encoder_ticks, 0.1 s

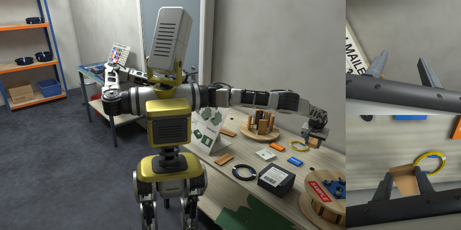R joints 81 127 -115 69 114 -44 -16, 29 -763 887, 21 -25 -95, 77 64 0, 45. L joints 101 9 -104 114 -12 -45 -2, 406 -205 1170, 50 -87 0, -37 -21 91, 62. Torso joints 442. Base. Camera -932 86 1620, 88 -11 -46, -13 -99 -2
2972,3492,739,2837,3341,1548,1861,45,3197,2153,860,3341,1917,1541,2022,62,442,0,0,2048

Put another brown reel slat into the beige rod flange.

2897,3527,820,2936,3318,1525,1895,35,3197,2153,860,3342,1917,1541,2022,62,442,0,0,2048
